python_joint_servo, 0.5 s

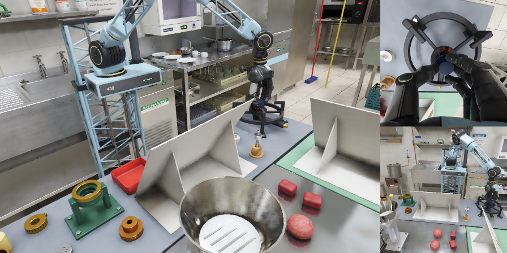R joints -16 47 33 90 -27 49 -42, 637 481 127, 0 8 -100, -17 98 8, 31, tips 0 -22 175, 30 13 175, 0 32 179, -30 14 176. Torso joints 581. Camera 1333 -410 587, -72 50 -48, 59 80 -5
arm.servo_j([-0.286, 0.821, 0.583, 1.568, -0.476, 0.849, -0.728])
arm.gripper.move(0.031)
arm.move_thumb(0.000, -0.022, 0.175)
arm.move_index(0.030, 0.013, 0.175)
arm.move_middle(0.000, 0.032, 0.179)
arm.move_ring(-0.030, 0.014, 0.176)
torso.move(0.581)

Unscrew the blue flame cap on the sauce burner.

arm.servo_j([-0.185, 0.936, 0.794, 1.487, -0.651, 1.017, -1.543])
arm.gripper.move(0.016)
arm.move_thumb(0.000, -0.010, 0.170)
arm.move_index(0.030, 0.014, 0.175)
arm.move_middle(0.000, 0.013, 0.174)
torso.move(0.580)
